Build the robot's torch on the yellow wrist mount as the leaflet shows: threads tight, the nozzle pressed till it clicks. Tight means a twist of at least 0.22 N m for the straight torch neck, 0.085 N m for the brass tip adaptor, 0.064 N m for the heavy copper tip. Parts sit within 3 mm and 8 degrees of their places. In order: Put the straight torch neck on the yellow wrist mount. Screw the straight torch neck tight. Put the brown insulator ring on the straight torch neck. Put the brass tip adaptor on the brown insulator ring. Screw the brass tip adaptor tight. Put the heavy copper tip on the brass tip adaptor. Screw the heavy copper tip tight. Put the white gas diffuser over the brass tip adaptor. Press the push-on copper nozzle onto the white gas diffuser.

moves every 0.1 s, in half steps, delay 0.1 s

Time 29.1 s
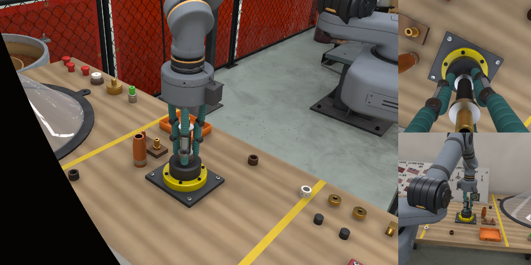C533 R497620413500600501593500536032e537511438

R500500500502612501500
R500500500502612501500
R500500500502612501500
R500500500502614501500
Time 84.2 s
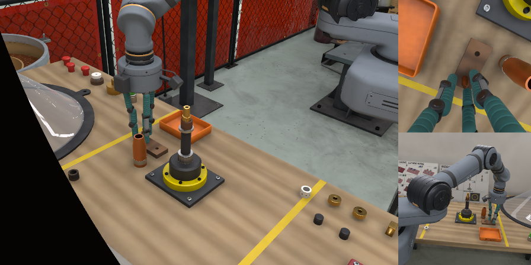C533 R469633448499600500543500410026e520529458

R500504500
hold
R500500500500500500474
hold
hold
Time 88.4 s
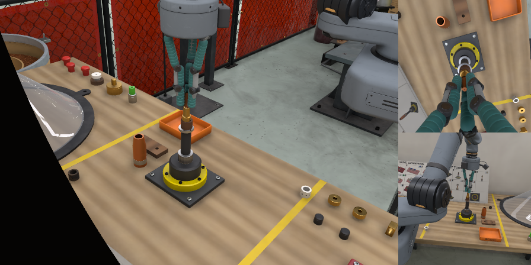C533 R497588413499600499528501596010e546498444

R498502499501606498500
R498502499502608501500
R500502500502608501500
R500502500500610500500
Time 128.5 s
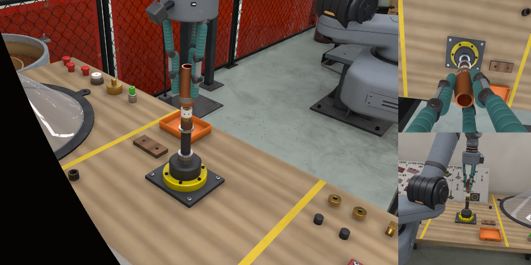C533 R497581413499600500401499485030e547494442

hold
R500500500
hold
R500504500
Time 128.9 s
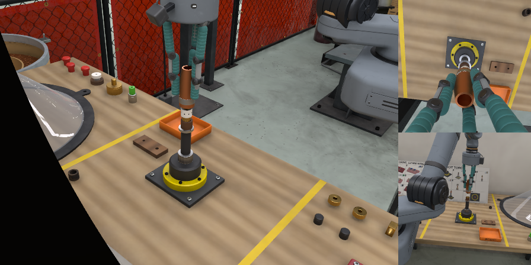C533 R497581413499600500401499485030e547494442

R499506502
R499510502
R500510500
R501510498
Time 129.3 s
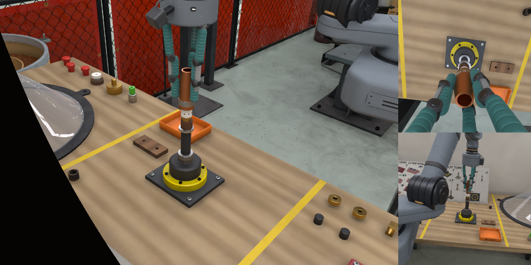C533 R497583413499600500401499485030e547495442

R502510501
R502510501
R500510500
R500510500
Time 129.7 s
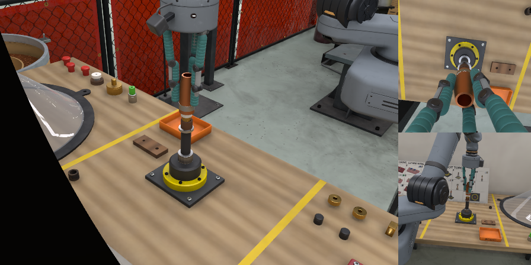C533 R497585413499600500401499485030e547495442

R500512500
R500512500
R502510501
R500510500
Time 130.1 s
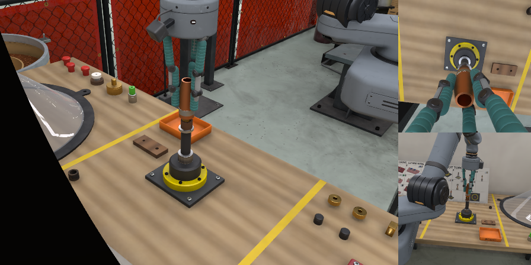C533 R497588413499600500401499485030e546496442

R500510500
R500510500
R500510500
R500510500
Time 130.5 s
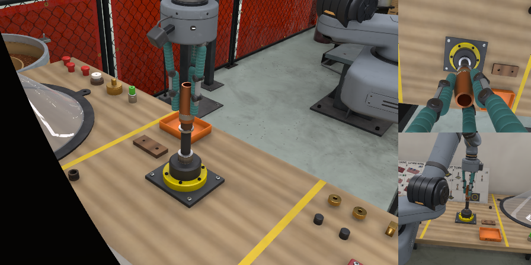C533 R497590413499600500401499485030e545496441

R502510501
R502510501
R500510500
R500512500
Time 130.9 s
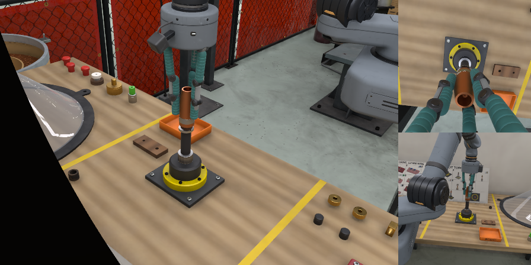C533 R497593413499600500401499485030e545497441

R500512500
R500510500
R500510500
hold
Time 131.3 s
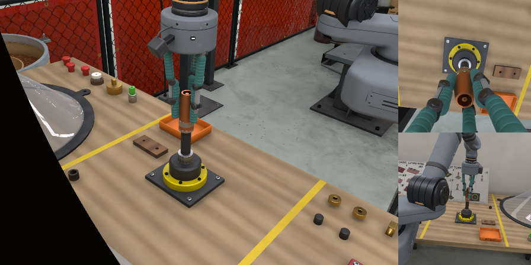C533 R497595413499600499401499485030e544498441

hold
R502502501
R502498501
R502496501
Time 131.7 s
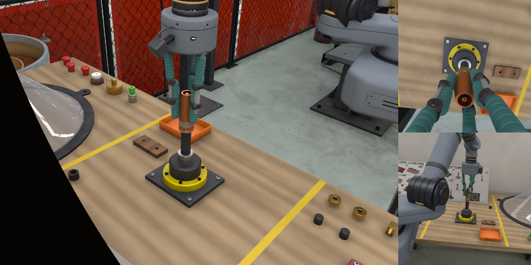C533 R497595413499600499401499485030e544498441

hold
hold
R502496501501500498518
hold
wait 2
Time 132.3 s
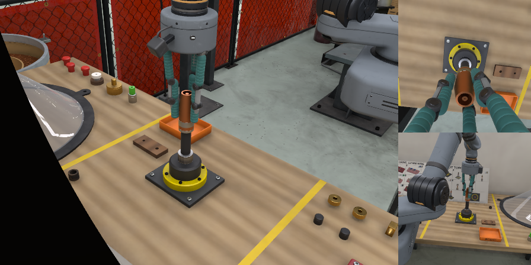C533 R497594413500600500401500485035e544498441

R498502501
hold
hold
hold
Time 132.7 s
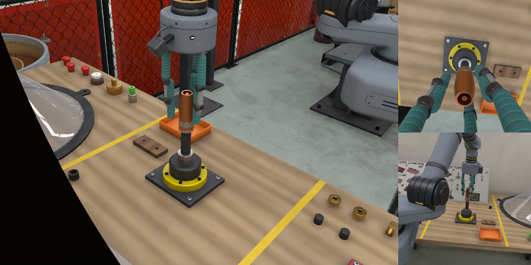C533 R497594413500600500401500485048e544498441

R500480500
R500456500498500501500
R502434501493500510500
R505426504490500520500
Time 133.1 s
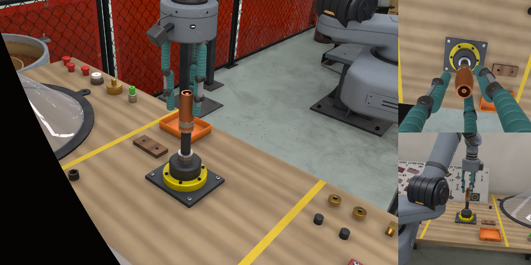C533 R497588413498600498401498485048e546496442

R523430513485500529500
R543444525482500532500
R555458533487500521500
R553468532
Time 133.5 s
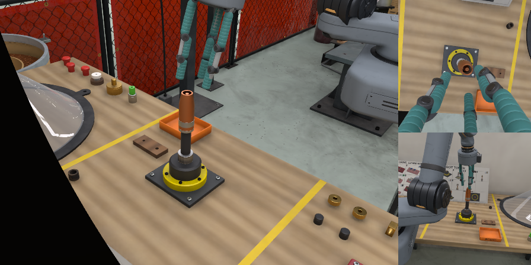C533 R503574417477596488404475487048e564485455

R539478522
R527484514
R514490508
R505496504
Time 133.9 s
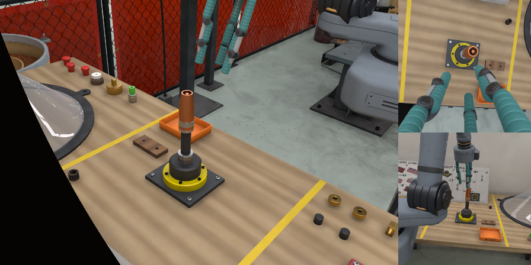C533 R511569421476596487404474487048e575481463

hold
hold
hold
hold
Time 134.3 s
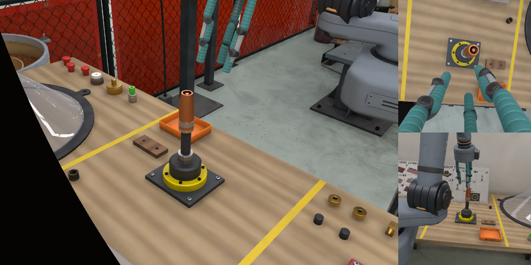C533 R511569421477596487404475487048e575481463

hold
R500500500
hold
hold
